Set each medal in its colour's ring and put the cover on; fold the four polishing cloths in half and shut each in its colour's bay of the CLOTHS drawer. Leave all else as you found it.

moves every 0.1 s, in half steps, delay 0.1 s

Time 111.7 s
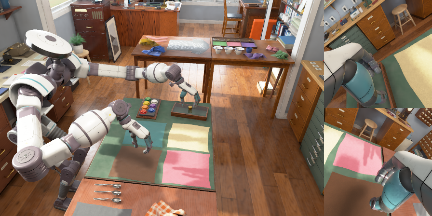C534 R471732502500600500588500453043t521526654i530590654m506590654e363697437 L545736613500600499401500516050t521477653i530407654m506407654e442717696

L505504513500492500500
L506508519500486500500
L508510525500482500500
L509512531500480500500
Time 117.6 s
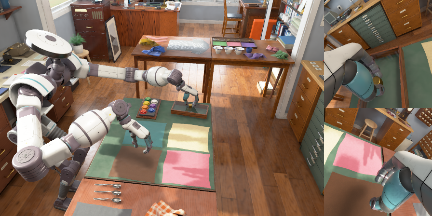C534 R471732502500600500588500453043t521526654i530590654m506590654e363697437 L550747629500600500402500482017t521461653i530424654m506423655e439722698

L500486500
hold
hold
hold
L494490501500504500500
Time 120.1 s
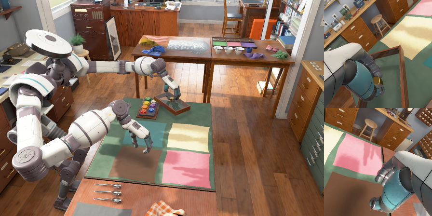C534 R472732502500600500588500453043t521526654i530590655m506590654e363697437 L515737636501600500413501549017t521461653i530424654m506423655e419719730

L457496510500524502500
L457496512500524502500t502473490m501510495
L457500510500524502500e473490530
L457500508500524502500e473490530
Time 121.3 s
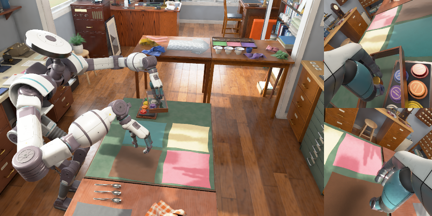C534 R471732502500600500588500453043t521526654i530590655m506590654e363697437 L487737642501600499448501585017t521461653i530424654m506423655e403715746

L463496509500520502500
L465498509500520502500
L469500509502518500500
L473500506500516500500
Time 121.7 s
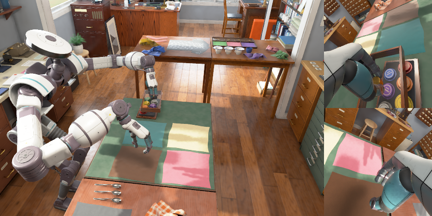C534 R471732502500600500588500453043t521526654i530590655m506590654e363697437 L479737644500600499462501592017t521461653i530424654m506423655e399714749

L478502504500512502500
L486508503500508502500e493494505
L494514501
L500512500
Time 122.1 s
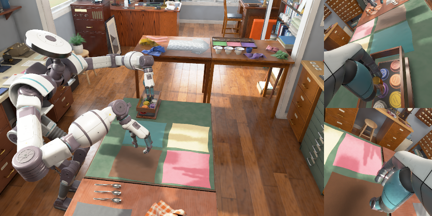C534 R471732502500600500588500453043t521526654i530590655m506590654e363697437 L475738645500600500471500596017t521461653i530424654m506423655e397713751

L500510500
hold
L498500500
hold
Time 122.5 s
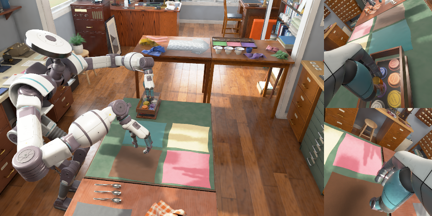C534 R472732502500600500588500453043t521526654i530590655m506590654e363697437 L475741645500600500471500596017t521461653i530424654m506423655e396714751

hold
L500502500
L500508502500498498500
L500510502498498498500
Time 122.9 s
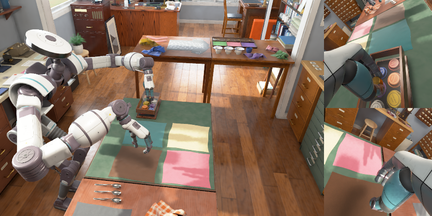C534 R471732502500600500588500453043t521526654i530590654m506590654e363697437 L474742645500600500471500596017t521461653i530424654m506423655e396714751

L500508500498498498500
L498506500498498498500
L498506500
L500504502498498500500
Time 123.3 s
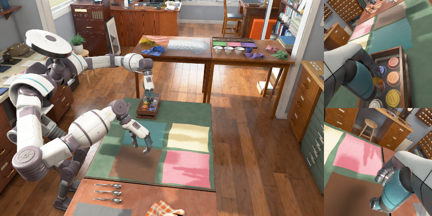C534 R471732502500600500588500453043t521526654i530590655m506590654e363697437 L474744645501600499469502595017t521461653i530424654m506423655e394714752

L500500500
hold
hold
L500502500
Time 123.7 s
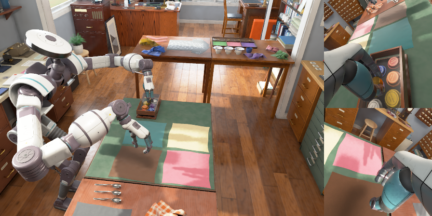C534 R471732502500600500588500453043t521526654i530590654m506590654e363697437 L474745645501600498469502595017t521461653i530424654m506423655e394714752

L500506500
L500510500
L500510500
L500510500
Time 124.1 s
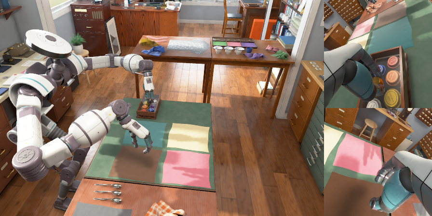C534 R471732502500600500588500453043t521526654i530590655m506590654e363697437 L475746645501600498469502595017t521461653i530424654m506423655e393714752

L500508500
L500508500
L500508500
hold
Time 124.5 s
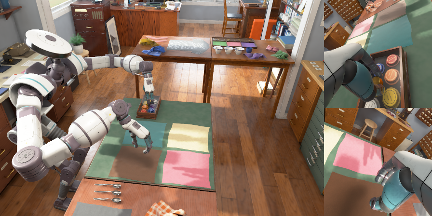C534 R471732502500600500588500453043t521526654i530590655m506590654e363697437 L475749645501600498469502595017t521461653i530424654m506423655e393715752

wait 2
L500502500t501486496i500509497m500506498
Lt500499500i500501500m500501500
Lt500501500i500499500m500499500
hold
Lt500500499i500499500m500499500
Lt500501500i500499500m500499500
L500502500t500504500i500495500m500495500
Lt500509500i500490499m500490499
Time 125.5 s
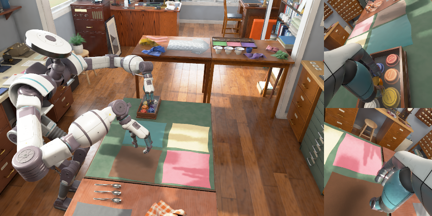C534 R471732502500600500588500453043t521526654i530590655m506590654e363697437 L475749645501600498469502595022t521464653i530421655m506421655e393715752

Lt500512500i500488499m500488499
Lt500511500i500491500m500492500
Li500496501
Lt500502501
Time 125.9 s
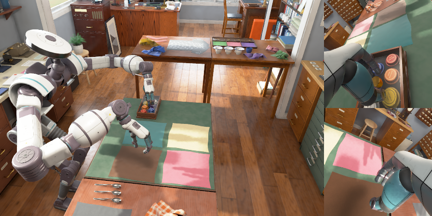C534 R471732502500600500588500453043t521526654i530590655m506590654e363697437 L475749645501600498469502595045t521474653i530410654m506409654e393715752

L500498500t500499500
L498492500
L498486500
L500478502
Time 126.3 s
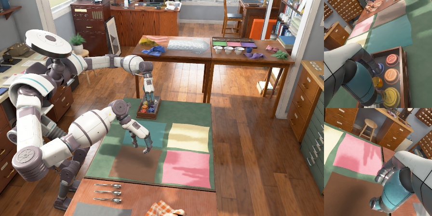C534 R471732502500600500588500453043t521526654i530590655m506590654e363697437 L474749645501600498469502595047t521476653i530409655m506408655e393715752

L502470502
L502460500
L500466500
L500482500
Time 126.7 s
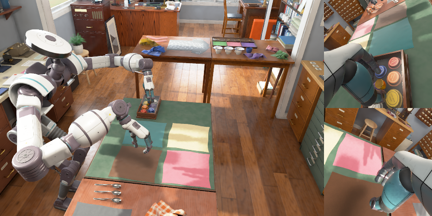C534 R471732502500600500588500453043t521526654i530590655m506590654e363697437 L475743645501600498468502595046t521475653i530409655m506408655e394714752

L500496500
hold
hold
E494500
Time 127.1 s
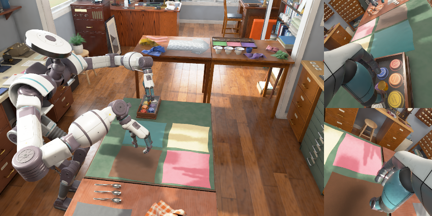C534 R471732502500600500588500453043t521526654i530590655m506590654e363697437 L475740645501600498469502595046t521475653i530409655m506408655e395713752

E477501
E449502
E418503
E388503
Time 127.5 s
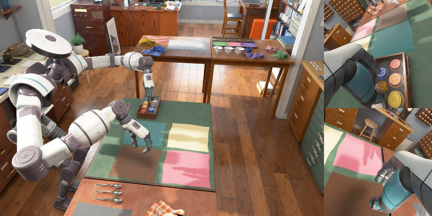C534 R471732502500600500588500453043t521526654i530590654m506590654e363697437 L475740645501600498469502595046t521475653i530409655m506408655e395713752

E363504
E345504
E334505
E333505
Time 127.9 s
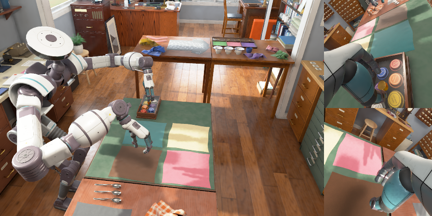C534 R471732502500600500588500453043t521526654i530590655m506590654e363697437 L475740645501600498469502595046t521475653i530409655m506408655e395713752

E339505
E354505
E376504
E405503
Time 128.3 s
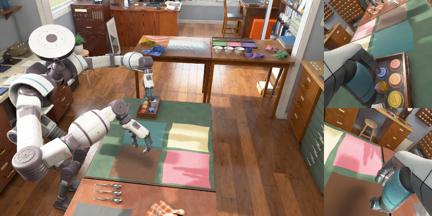C534 R471732502500600500588500453043t521526654i530590654m506590654e363697437 L475740645501600498469502595046t521475653i530409655m506408655e395713752

E438502
hold
hold
hold
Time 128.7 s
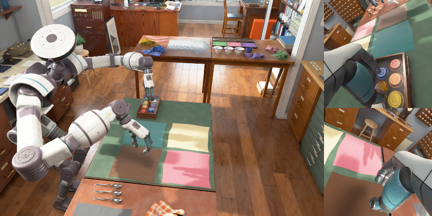C534 R471732502500600500588500453043t521526654i530590655m506590654e363697437 L475740645501600498469502595046t521475653i530409655m506408655e395713752

hold
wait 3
L500490498
L500480498
L500468498
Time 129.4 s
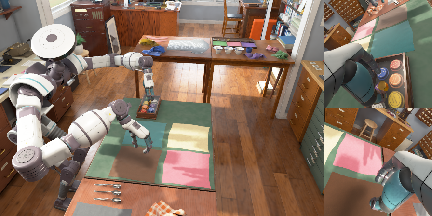C534 R471732502500600500588500453043t521526654i530590655m506590654e363697437 L475739645501600498469502595046t521475653i530409655m506408655e395713752

L500462498500498500500
L500464498500488500500e504484502
L498474496502480500500e500480506
L498478494502474500500
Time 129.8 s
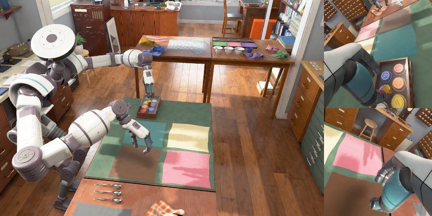C534 R471732502500600500588500453043t521526654i530590655m506590654e363697437 L475732645501600498463502593046t521475653i530409655m506408655e396711751

L496482492500472500500
L498482494500470500500
L498482494500470500500
L498482494500472500500
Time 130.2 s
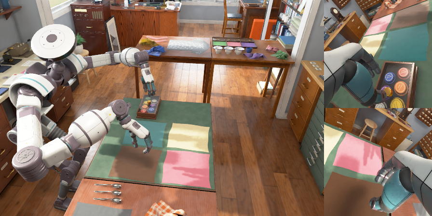C534 R471732502500600500588500453043t521526654i530590655m506590654e363697437 L474728643501600499445501583046t521475653i530409655m506408655e396709752

L498484494500472500500
L498484494500472500500
L498484492502472500500
L496484490502472500500
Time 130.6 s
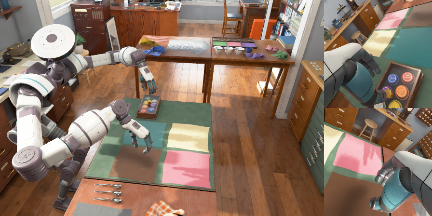C534 R471732502500600500588500453043t521526654i530590655m506590654e363697437 L474724642501600499429501570046t521475653i530409655m506408655e397708752

L496484490500474500500
L498484492500478500500
L498486494500480500500
L500490494502484502500
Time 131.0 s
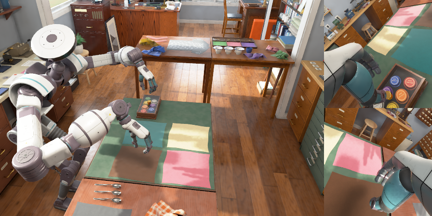C534 R471732502500600500588500453043t521526654i530590654m506590654e364697437 L473721640500600500417501556046t521475653i530409655m506408655e400707750

L500494496502488502500
L500496496500492500500
L500498498500494500500
hold
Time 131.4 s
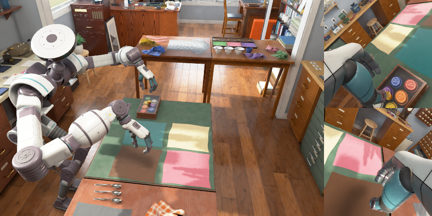C534 R471732502500600500588500453043t521526654i530590655m506590654e364697437 L473720639500600500413500549046t521475653i530409655m506408655e402708748

L500500500
hold
hold
B500499498
B500499492
